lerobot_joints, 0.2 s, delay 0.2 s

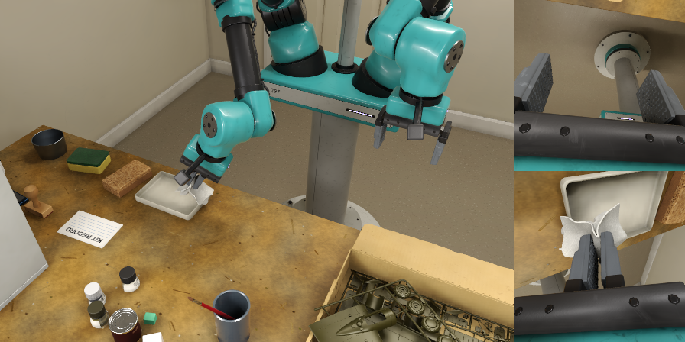R joints -20 59 92 -55 60 50, 693 -86 90, 6 -45 -89, 19 -87 46, 8. L joints -1 25 107 -26 52 18, 579 331 252, 0 0 -100, 0 -100 0, 94. Camera 1291 421 729, -68 -39 -63, -49 87 -1
{"right_j1.pos": -19.8, "right_j2.pos": 59.3, "right_j3.pos": 91.8, "right_j4.pos": -55.1, "right_j5.pos": 59.8, "right_j6.pos": 49.7, "right_grip.pos": 8, "left_j1.pos": -1.2, "left_j2.pos": 25.1, "left_j3.pos": 106.8, "left_j4.pos": -25.8, "left_j5.pos": 51.7, "left_j6.pos": 18.1, "left_grip.pos": 100}

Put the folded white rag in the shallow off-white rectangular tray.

{"right_j1.pos": -19.0, "right_j2.pos": 59.4, "right_j3.pos": 92.0, "right_j4.pos": -55.6, "right_j5.pos": 62.9, "right_j6.pos": 58.5, "right_grip.pos": 5, "left_j1.pos": -1.2, "left_j2.pos": 25.1, "left_j3.pos": 106.8, "left_j4.pos": -25.9, "left_j5.pos": 51.7, "left_j6.pos": 18.1, "left_grip.pos": 100}
